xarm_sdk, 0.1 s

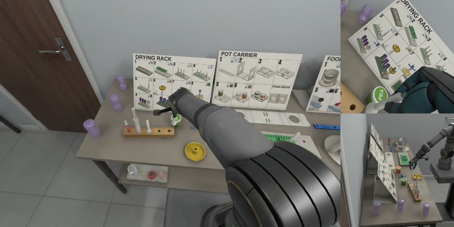R 441 182 171, 1 0 -100, 100 8 1, 0, tips 14 30 104, 13 48 105, 6 38 53. Base. Head 5 50. Camera 16 166 680, 64 6 -77, 9 -100 0
arm.set_servo_cartesian([441.2, 182.3, 170.5, 179.6, 0.0, 94.6])
arm.set_gripper_position(2)
arm.move_thumb(14.4, 30.3, 103.9)
arm.move_index(13.4, 48.2, 104.8)
arm.move_middle(5.7, 38.1, 53.0)
base.move(0.0, 0.0, 0.0)
head.move(5.0, 50.0)

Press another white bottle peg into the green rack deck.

arm.set_servo_cartesian([438.5, 126.5, 168.3, 180.0, 0.0, 91.6])
arm.set_gripper_position(4)
arm.move_thumb(18.4, 58.4, 89.9)
arm.move_index(19.4, 21.2, 89.8)
arm.move_middle(5.6, 38.2, 53.0)
base.move(0.2, 0.1, 0.0)
head.move(5.0, 50.1)
